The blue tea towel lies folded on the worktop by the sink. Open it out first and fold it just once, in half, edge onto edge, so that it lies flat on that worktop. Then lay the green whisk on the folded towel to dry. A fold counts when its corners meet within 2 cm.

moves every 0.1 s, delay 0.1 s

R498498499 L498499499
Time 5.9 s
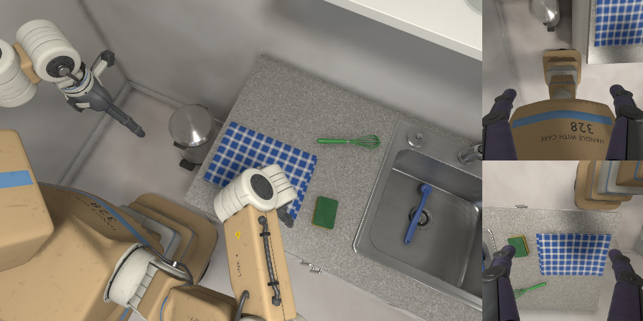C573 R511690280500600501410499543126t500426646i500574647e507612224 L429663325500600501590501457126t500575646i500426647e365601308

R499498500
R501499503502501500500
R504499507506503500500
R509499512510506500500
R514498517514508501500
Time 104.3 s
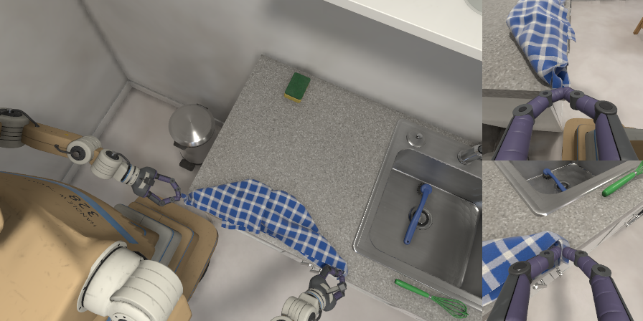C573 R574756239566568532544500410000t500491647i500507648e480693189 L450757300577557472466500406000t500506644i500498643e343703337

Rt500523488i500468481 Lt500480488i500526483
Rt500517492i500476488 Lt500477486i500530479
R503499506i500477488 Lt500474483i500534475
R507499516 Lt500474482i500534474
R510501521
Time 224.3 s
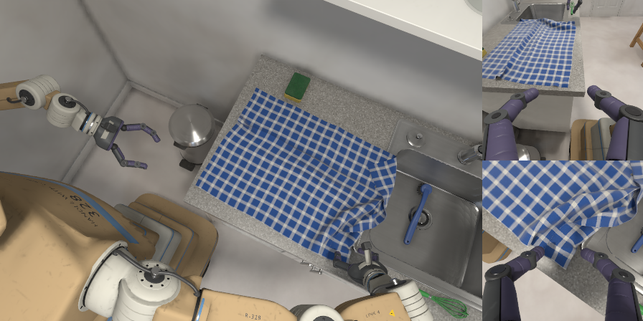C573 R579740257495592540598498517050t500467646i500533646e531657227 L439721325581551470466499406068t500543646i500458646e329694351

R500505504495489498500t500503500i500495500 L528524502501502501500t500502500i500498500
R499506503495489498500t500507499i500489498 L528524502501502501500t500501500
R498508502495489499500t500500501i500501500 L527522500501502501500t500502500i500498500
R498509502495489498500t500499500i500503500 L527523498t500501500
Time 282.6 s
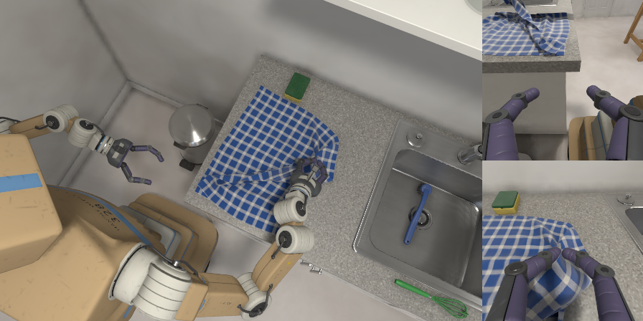C573 R560739324546553571584500445000t500490645i500507645e506729229 L431753321582546465461500408066t500542646i500459647e321731341

R497484518501496499500
R497484519501495500500
R496485519501495500500
R495486518501495500500
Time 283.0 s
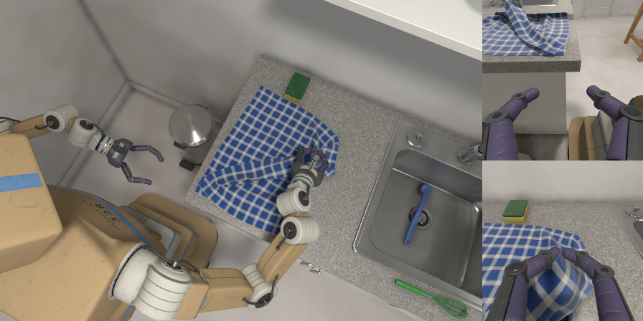C573 R559733332542552575587500451000t500490645i500507645e511726237 L431753321582546465461500408066t500542646i500459647e321731341

R493488518501495499500
R492489518501496499500
R491491519501496500500
R491492519501495500500
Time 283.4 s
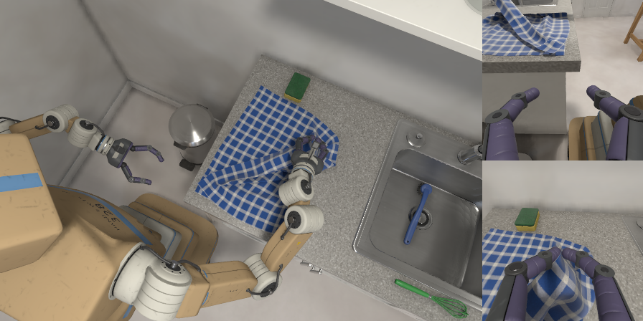C573 R556729340537550578590500457000t500490645i500507645e512724244 L431753321582546465461500408066t500542646i500459647e321731341

R490493520501495499500
R489493521501495499500
R488493521502495499500
R487493520502496500500
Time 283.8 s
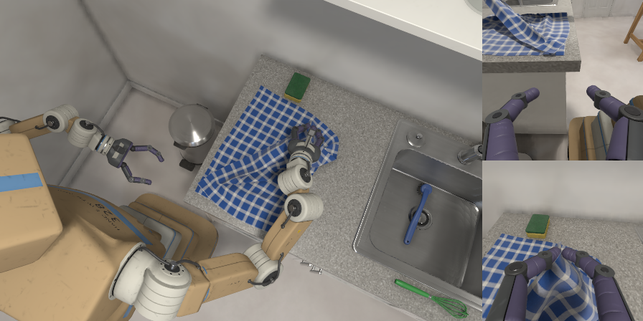C573 R553727349532549581593500464000t500490645i500507645e513723250 L431753321582546465461500408066t500542646i500459647e321731341

R487494520501496500500
R487495520501495499500
R487497519501495499500
R488500518501496500500
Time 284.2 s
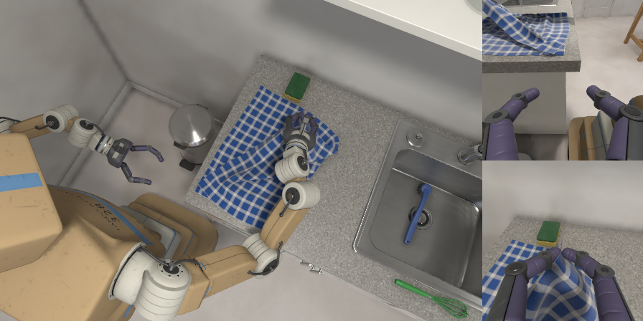C573 R549725357528548583595500469000t500490645i500507645e512722255 L431753321582546465461500408066t500542646i500459647e321731341

R488503517500496500500
R488505517500496500500
R487507517500496500500
R487509517500496500500e497498510
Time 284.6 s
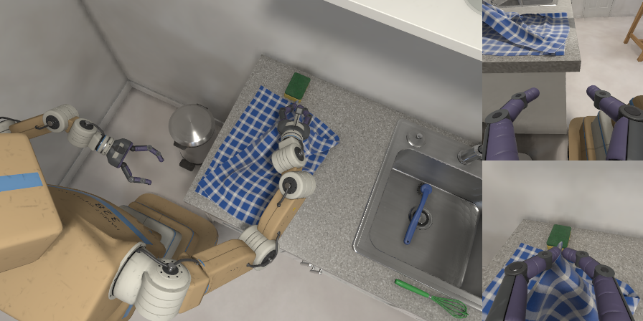C573 R544727365523548585597500474000t500490645i500507645e510721260 L431753321582546465461500408066t500542646i500459647e321731341

R486510516499496500500
R487511515499496500500
R487511516500496500500
R488510515500497500500
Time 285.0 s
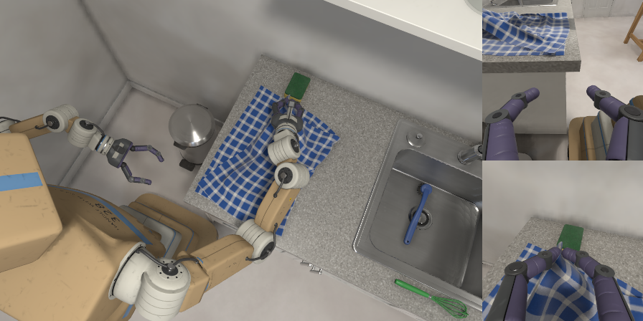C573 R538733373517549586598500481000t500490645i500507645e508721265 L431753321582546465461500408066t500542646i500459647e321731341

R487511514500497500500
R486511513500497500500
R486512513499497500500
R487513512499497500500
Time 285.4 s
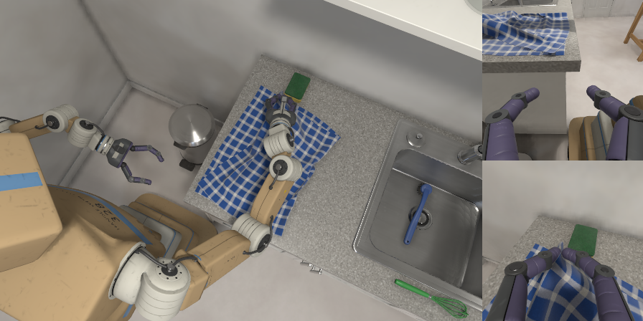C573 R534737378513549586599500485000t500490645i500507645e506721268 L431753321582546465461500408066t500542646i500459647e321731341

R487514511499497500500
R488514510500498500500
R489512508500498500500
R492509505
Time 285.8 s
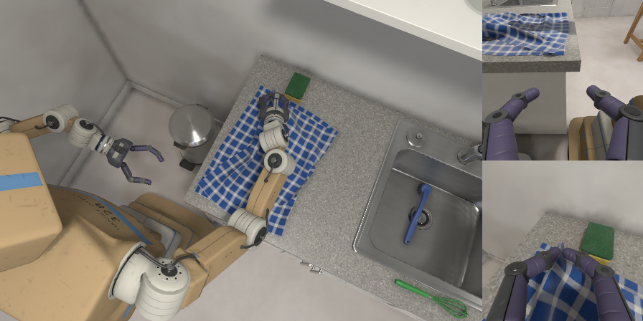C573 R529744384510550586599500489000t500490645i500507645e503721271 L431753321582546465461500408066t500542646i500459647e321731341

R495504502
hold
R499498499
hold
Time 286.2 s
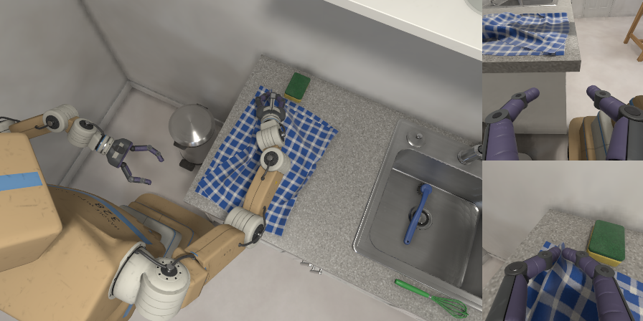C573 R527747385509550586599500490000t500490645i500507645e502722272 L431753321582546465461500408066t500542646i500459647e321731341

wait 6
R499499502
R499499505501499499500
R498500509503499499500
R498500511504499500500
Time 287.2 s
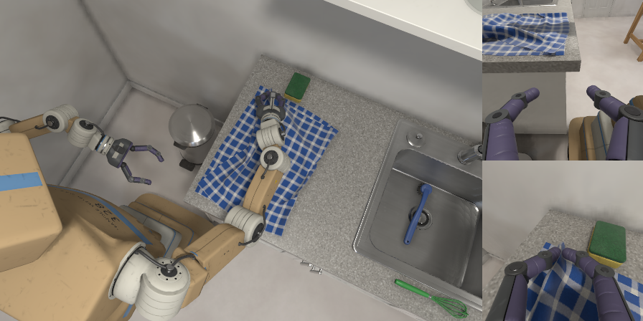C573 R527747386508550586600500490000t500490645i500507645e502721273 L431753321582546465461500408066t500542646i500459647e321731341

R498502511503499500500
R498503509503499499500
R499504507504499499500
R499505504504499499500
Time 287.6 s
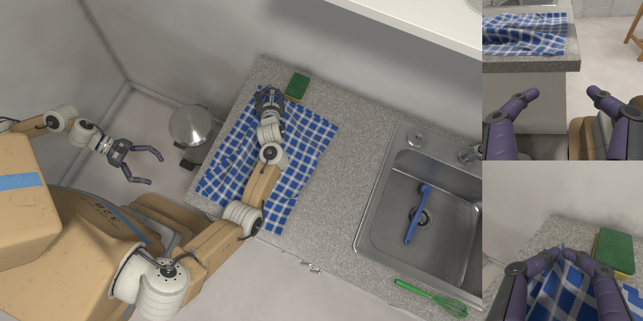C573 R527748391507546589600500492000t500490645i500507645e501720277 L431753321582546465461500408066t500542646i500459647e321731341

R499506502503499500500
R499506500502499500500
R499507498501498500500
R499509496501497500500
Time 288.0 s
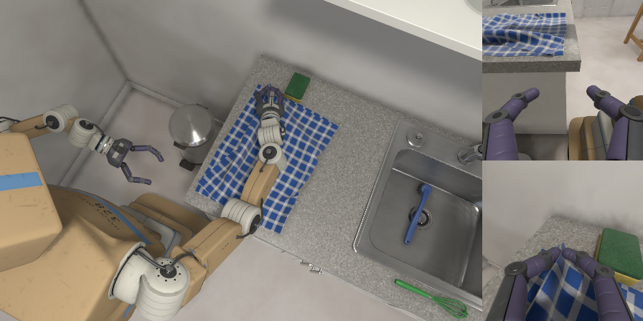C573 R527751393506542591600500494000t500490645i500507645e500719278 L431753321582546465461500408066t500542646i500459647e321731341

R499508495500497500500
R499506494500497500500
R499505493
R499505491500498500500
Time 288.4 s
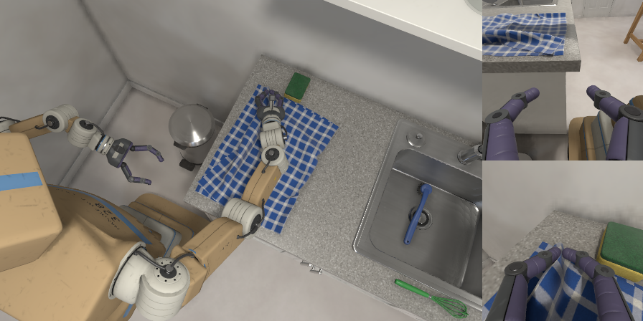C573 R527755392502541591600500498000t500490645i500507645e501719278 L431753321582546465461500408066t500542646i500459647e321731341

R499504491500498500500
R499502492
R499500495500499500500
hold
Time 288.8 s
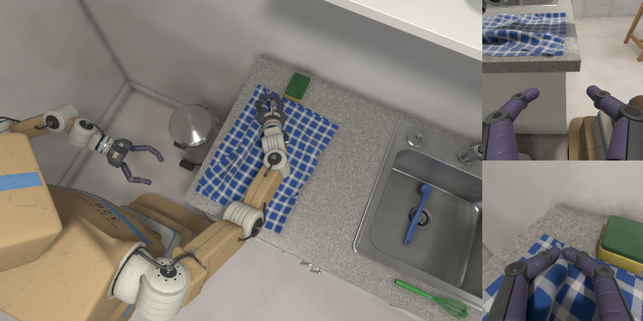C573 R527757389500541591600500500000t500490645i500507645e501720276 L431753321582546465461500408066t500542646i500459647e321731341

hold
hold
R499499499t500506498i500492497
Rt500501499i500499499
R498499499t500485501i500517501
